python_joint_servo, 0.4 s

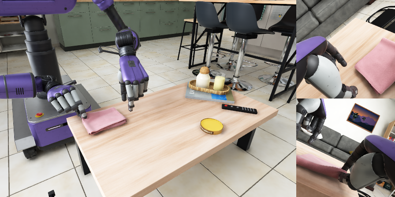R joints 38 18 -97 100 -64 -82 109, 580 71 41, 70 24 -67, 69 -1 72, 0, tips 27 68 216, 28 99 218, 12 78 109, -18 75 98, -39 73 89. L joints 16 33 -21 124 21 -73 27, 652 293 87, -2 -8 -100, -98 17 0, 54, tips 26 -27 217, 26 -137 219, 11 -76 130, -17 -70 116, -38 -69 104. Torso joints 189. Camera 1441 -99 584, -73 49 -48, 55 83 0
right.servo_j([0.664, 0.311, -1.693, 1.743, -1.117, -1.428, 1.902])
right.gripper.move(0.000)
right.move_thumb(0.027, 0.068, 0.216)
right.move_index(0.028, 0.099, 0.218)
right.move_middle(0.012, 0.078, 0.109)
right.move_ring(-0.018, 0.075, 0.098)
right.move_little(-0.039, 0.073, 0.089)
left.servo_j([0.277, 0.571, -0.366, 2.158, 0.362, -1.280, 0.470])
left.gripper.move(0.054)
left.move_thumb(0.026, -0.027, 0.217)
left.move_index(0.026, -0.137, 0.219)
left.move_middle(0.011, -0.076, 0.130)
left.move_ring(-0.017, -0.070, 0.116)
left.move_little(-0.038, -0.069, 0.104)
torso.move(0.189)

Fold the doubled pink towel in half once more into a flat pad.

right.servo_j([0.649, 0.312, -1.696, 1.763, -1.130, -1.442, 1.885])
right.gripper.move(0.044)
right.move_thumb(0.026, 0.032, 0.218)
right.move_index(0.026, 0.130, 0.220)
right.move_middle(0.011, 0.076, 0.123)
right.move_ring(-0.018, 0.072, 0.109)
right.move_little(-0.037, 0.068, 0.103)
left.servo_j([0.276, 0.571, -0.366, 2.158, 0.362, -1.279, 0.470])
left.gripper.move(0.053)
left.move_middle(0.010, -0.076, 0.129)
left.move_ring(-0.017, -0.070, 0.115)
left.move_little(-0.037, -0.069, 0.104)
